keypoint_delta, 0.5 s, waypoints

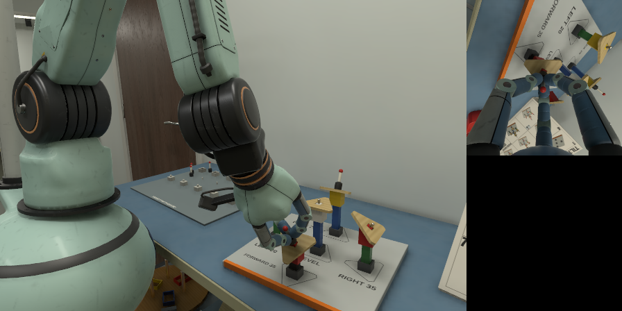R 80 240 456, 38 81 44, 52 -58 62, 2, tips 0 -11 147, 7 4 146, -7 3 147. Base. Camera 348, -1 23 97, 100 4 0

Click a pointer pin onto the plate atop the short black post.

R505502505499501499494507494t500502500i492497496m508497496
